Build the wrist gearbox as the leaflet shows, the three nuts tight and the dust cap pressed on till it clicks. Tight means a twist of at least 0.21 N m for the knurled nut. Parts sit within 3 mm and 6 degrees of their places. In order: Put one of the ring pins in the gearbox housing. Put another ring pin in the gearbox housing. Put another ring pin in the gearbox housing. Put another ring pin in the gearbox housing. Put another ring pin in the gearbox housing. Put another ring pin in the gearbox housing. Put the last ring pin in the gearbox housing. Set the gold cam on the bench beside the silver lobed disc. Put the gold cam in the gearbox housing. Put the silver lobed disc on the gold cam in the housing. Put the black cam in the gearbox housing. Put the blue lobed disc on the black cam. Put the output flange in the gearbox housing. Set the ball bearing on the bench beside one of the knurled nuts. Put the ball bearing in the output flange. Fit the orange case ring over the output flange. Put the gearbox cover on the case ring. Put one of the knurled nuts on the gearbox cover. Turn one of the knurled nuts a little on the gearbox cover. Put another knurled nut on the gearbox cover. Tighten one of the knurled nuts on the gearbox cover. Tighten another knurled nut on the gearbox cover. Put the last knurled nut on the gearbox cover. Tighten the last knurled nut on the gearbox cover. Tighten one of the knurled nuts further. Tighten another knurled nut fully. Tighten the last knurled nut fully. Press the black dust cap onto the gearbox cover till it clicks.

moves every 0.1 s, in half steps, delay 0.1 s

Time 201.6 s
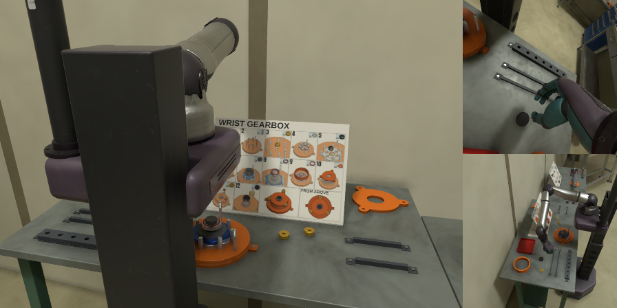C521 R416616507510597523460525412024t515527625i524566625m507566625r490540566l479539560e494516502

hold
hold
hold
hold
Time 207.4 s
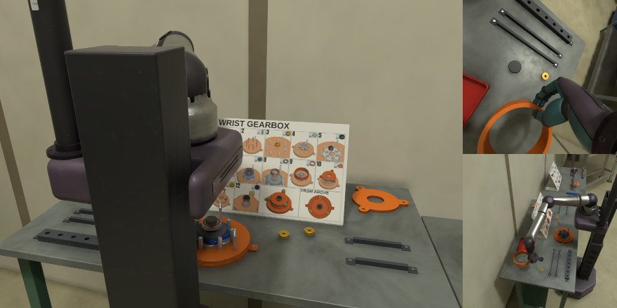C521 R396618542517588545469548418008t515533624i524555625m507557625r490542556l478542551e463523504

hold
hold
hold
B500499500
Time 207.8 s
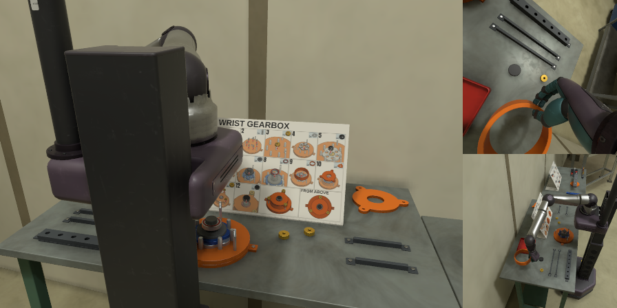C521 R397616541517588545468548418008t515533624i524555625m507557625r490542556l478542551e464521504

R501496497504500498500 B500492500
B501480500
B502465500
B502453501
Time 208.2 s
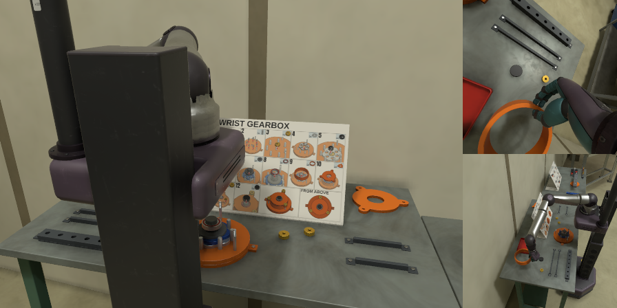C521 R400617540518587545468548419008t515533624i524555625m507557625r490542556l478542551e468521503

B503444501
B503440501
B503440500
B503445500
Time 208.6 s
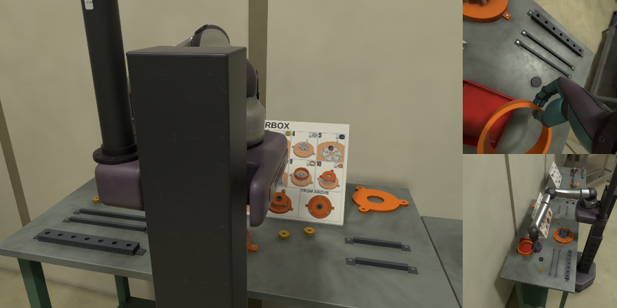C521 R426616533518587545468549419008t515533624i524555625m507557625r490542556l478542551e496521495

Ri499494498m499489494r500501500 B503452500
B502463501
B501476501
B500490500
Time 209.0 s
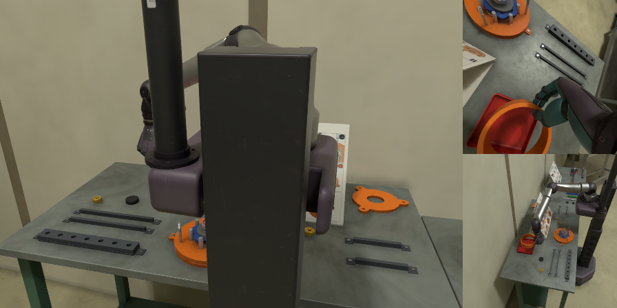C521 R444616528517587545468549419008t515533624i524555625m506557625r490543556l478542551e511521491

hold
hold
hold
hold
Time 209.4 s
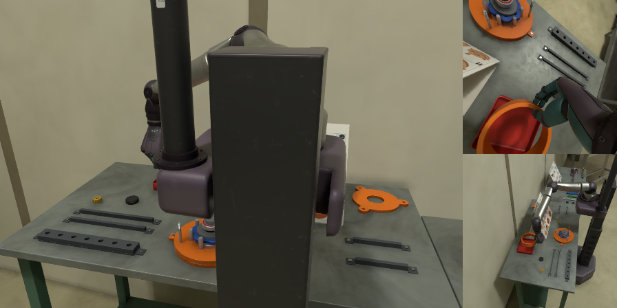C521 R444616528518587545468549419008t515533624i524555625m506557625r490543556l478542551e512521491

hold
hold
hold
hold
